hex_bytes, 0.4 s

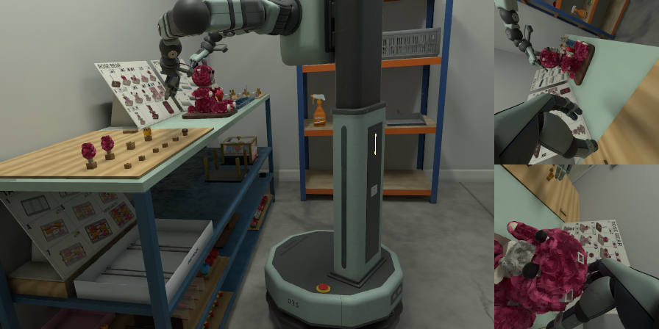R -232 60 1732, -15 97 19, -80 -1 -60, 61, tips 12 -10 103, 13 89 104, 6 37 63, -8 34 55. L -285 110 1313, -40 91 11, -11 7 -99, 44, tips 12 -11 105, 20 -67 105, 5 -67 106, -8 -34 55. Base. Camera 1026, -2 28 96, 100 7 0

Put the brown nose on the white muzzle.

8008008008008008003E3800800800800800800800800800800800800A98A5F8F87ACB2A8DB726800800800800800800800800800800800800800800800
